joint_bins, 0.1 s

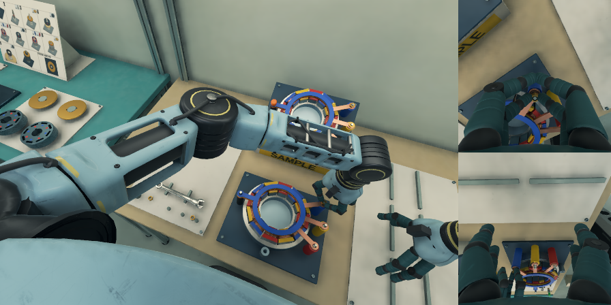R joints 77 86 -103 123 -93 60 36, 351 -291 987, 0 26 -97, -100 1 0, 112, tips 19 -66 132, 19 66 131, -19 66 131, -19 -66 131. L joints 75 -12 -100 64 76 -74 135, 426 -148 973, 7 -5 -100, -57 -82 0, 0, tips 18 7 127, 19 -4 126, -19 -11 129, -19 12 130. Torso joints 844. Base. Camera 120 23 1531, 51 21 -83, 38 -93 0

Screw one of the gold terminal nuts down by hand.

128 128 128 128 128 128 128 255 128 128 128 128 128 128 128 128 128 128 128 128 128 129 128 129 130 129 107 0 128 128 128 128 128 128 128 128 128 128 128 128 128 128 128 128
